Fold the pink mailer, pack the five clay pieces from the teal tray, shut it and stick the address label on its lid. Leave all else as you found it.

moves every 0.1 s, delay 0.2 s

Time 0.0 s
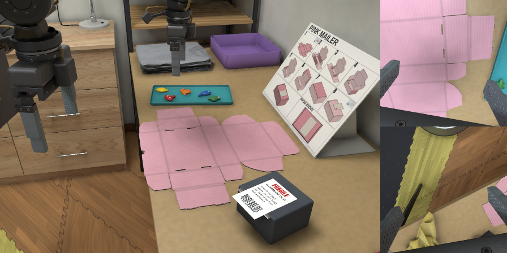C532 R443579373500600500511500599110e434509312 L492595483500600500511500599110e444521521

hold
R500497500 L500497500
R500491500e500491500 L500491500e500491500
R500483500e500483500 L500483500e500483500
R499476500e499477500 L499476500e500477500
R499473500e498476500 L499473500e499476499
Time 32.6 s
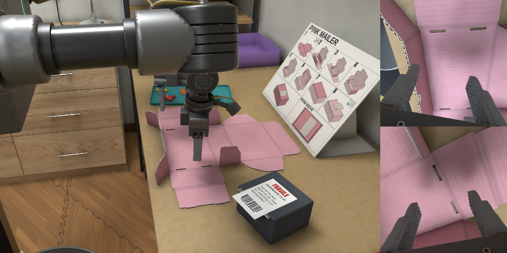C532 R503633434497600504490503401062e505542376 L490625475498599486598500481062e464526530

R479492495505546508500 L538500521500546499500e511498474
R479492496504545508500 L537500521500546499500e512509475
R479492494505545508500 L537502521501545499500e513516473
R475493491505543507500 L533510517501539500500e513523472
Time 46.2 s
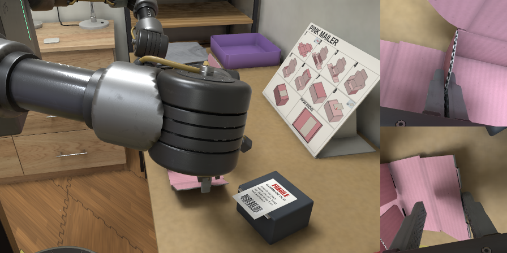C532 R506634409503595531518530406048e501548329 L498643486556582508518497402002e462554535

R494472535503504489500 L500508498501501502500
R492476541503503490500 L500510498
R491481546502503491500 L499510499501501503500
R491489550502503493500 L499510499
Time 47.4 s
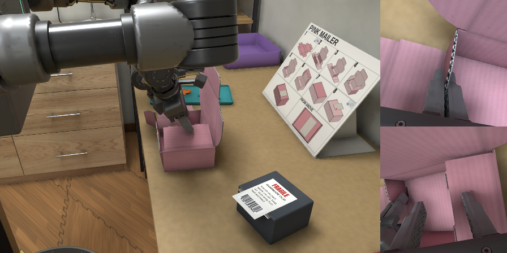C532 R498621450535587535518531407048e505539377 L498643486558581511518500402002e464555532

hold
R505482493500501499500
R508465482499502497500
R514467463498503493500e498456479
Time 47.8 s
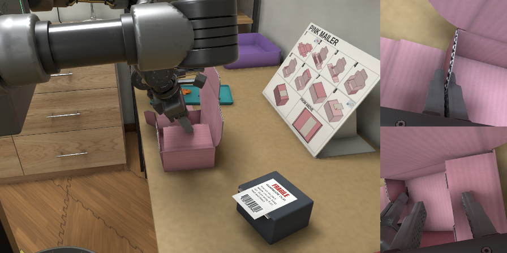C532 R498621449535587535518531407048e505539377 L498643486558581511518500402002e464555532

R519484445497505491500e498464471
R523493434497506489500e496466469 L500509499
R523497433497506489500e496475469 L500509499499500504500
R520502434497505491500e498491461
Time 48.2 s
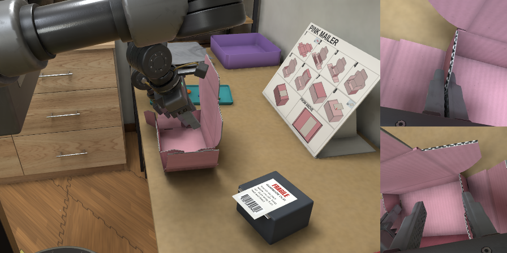C532 R503609432546583531516526405048e504525369 L498643486558581511518500402002e464555532

R517511437497503494500
R513525447498502497500
R509537461e499551444
R504541484e501551470
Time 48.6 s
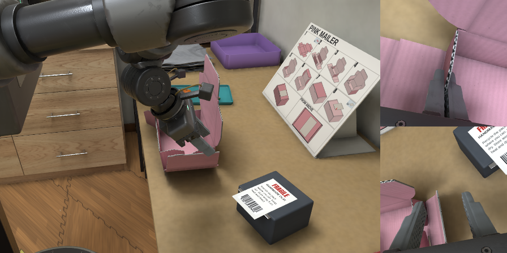C532 R510611405557578525514521403048e503521351 L498643486558581511518500402002e464555532

R501539504
R499533517
R498527521
R498514524
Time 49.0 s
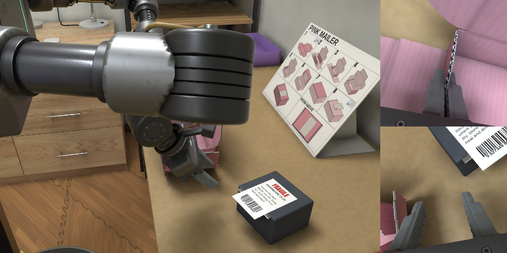C532 R511627400557578525513521403048e503540338 L498643485557581511519500402002e464555532

R497501527
R497491530e505479551
R497488530e501476549
R498489530501500500500e500481542
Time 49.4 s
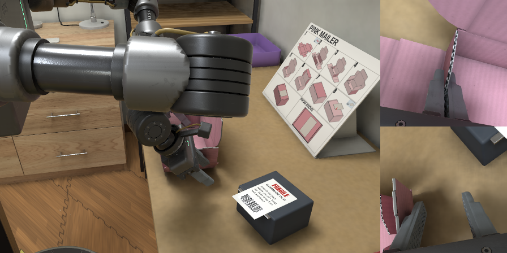C532 R509631410557578525513521403048e506546350 L498643485557581511519500402002e464555532

R497493530502500500500e498493534
R497498531503500501500e498500527
R497504531504500501500
R497511528
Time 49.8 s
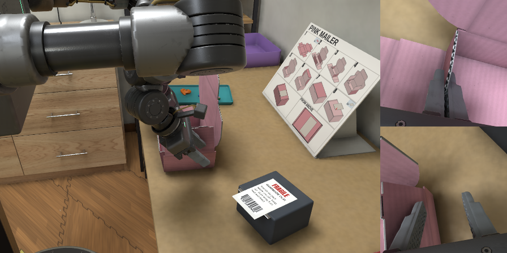C532 R508627423557578526513523404048e506538368 L498643485558581511518500402002e464555532

R498518524499500500500
R499522518492499499500
R500525510486499498500e489505547
R502527503482500498500e485501551
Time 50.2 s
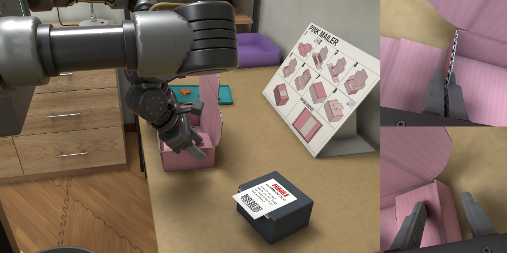C532 R507631433558577527513524404047e504542377 L498643485557581511519500402002e464555532

R503525497482501498500e484505544
R503514498489500499500e491504524
hold
R502502499
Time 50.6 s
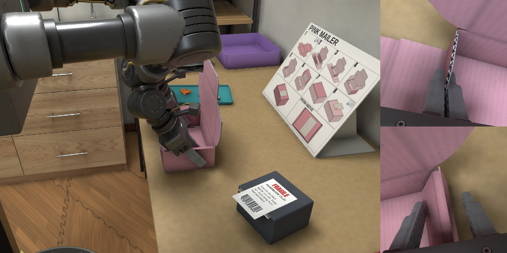C532 R507640435560579510514502401048e499544396 L498643486557581511518500402002e464555532

hold
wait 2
R501501500499501500460
hold
hold
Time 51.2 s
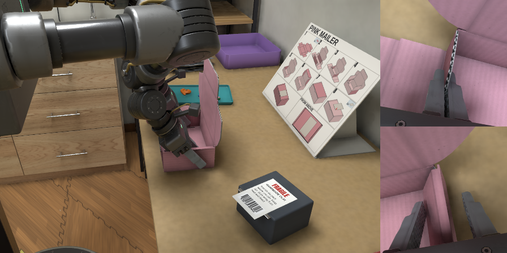C532 R507641434560580509514500401048e498545398 L498643486557581511518500402002e464555532

hold
R502501499
hold
hold
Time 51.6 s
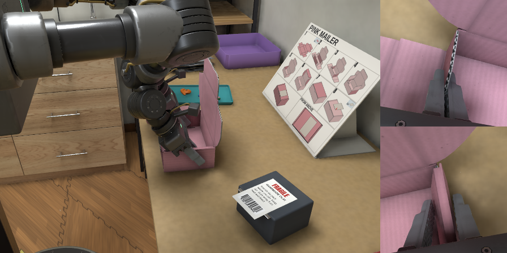C532 R506641435560580508513500401021e498545399 L498643485557581510518500402002e464555532

hold
R501502502500500501497
hold
hold
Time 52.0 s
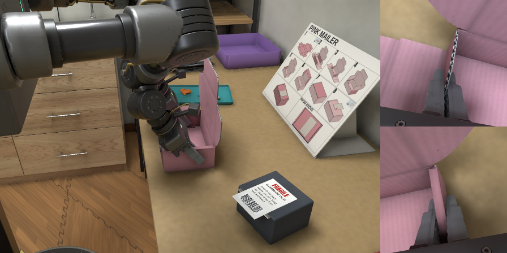C532 R507641434560580508513500401009e498545398 L498643485557581510518500402002e464555532

hold
hold
R502506501
R502511500
R502515499
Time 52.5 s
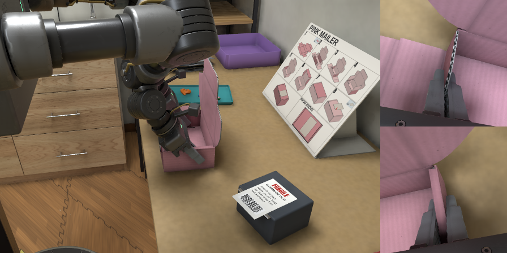C532 R507641434560580508513500401009e498544398 L498643485557581511518500402002e464555532

R502519499
R502519499
hold
R502515499500500501505
